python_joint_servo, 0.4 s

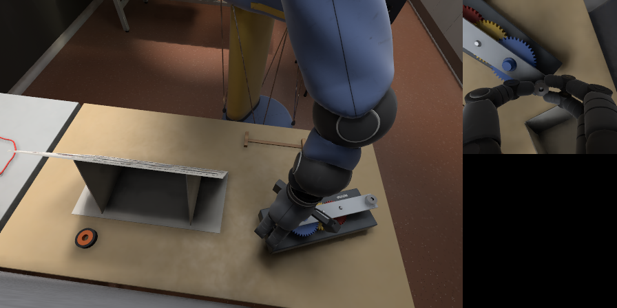R joints -19 123 -31 100 -34 23 -154, 486 -849 923, 0 0 -100, -13 -99 0, 14, tips 0 -20 158, 15 16 159, -15 17 160. Torso joints 722. Base. Camera 465 -1059 1472, -29 45 -85, 80 59 4
arm.servo_j([-0.331, 2.147, -0.544, 1.740, -0.589, 0.394, -2.693])
arm.gripper.move(0.014)
arm.move_thumb(0.000, -0.020, 0.158)
arm.move_index(0.015, 0.016, 0.159)
arm.move_middle(-0.015, 0.017, 0.160)
torso.move(0.722)
base.move(0.000, 0.000, 0.000)

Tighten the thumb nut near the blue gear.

arm.servo_j([-0.240, 2.062, -0.507, 1.724, -0.746, 0.361, -2.106])
arm.gripper.move(0.000)
arm.move_thumb(0.000, -0.016, 0.156)
arm.move_index(0.015, 0.013, 0.158)
arm.move_middle(-0.015, 0.013, 0.158)
